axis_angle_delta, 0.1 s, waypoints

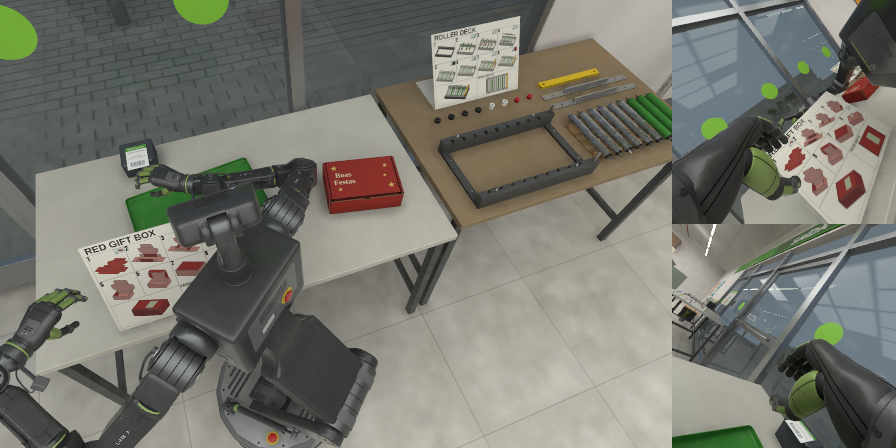R 537 -188 209, 74 26 -62, 58 21 79, 36, tips 15 21 124, 21 72 125, 4 72 125, -13 73 122, -27 75 109. L 364 224 291, 8 -61 -79, -11 78 -62, 52, tips 15 -14 124, 21 -81 125, 4 -81 125, -12 -81 122, -27 -83 109. Base. Camera -371 315 1319, 24 -50 -83, -89 -46 2

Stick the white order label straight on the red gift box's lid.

right position: 6.3 -5.3 -3.4; rotation: 0.00 0.19 -0.98 16.1; thumb: 0.0 0.0 0.0; index: 0.0 -0.1 0.0; middle: 0.0 0.0 0.0; ring: 0.0 0.0 0.0; little: 0.0 0.0 0.0
left position: 0.0 0.0 0.0; rotation: 0.20 0.75 0.63 0.4; gripper: 5.2; thumb: 0.0 0.0 0.0; index: 0.0 0.0 0.0; middle: 0.0 0.1 0.0; ring: 0.0 -0.1 0.0; little: 0.0 0.0 0.0
base: 0.0 0.0 0.0
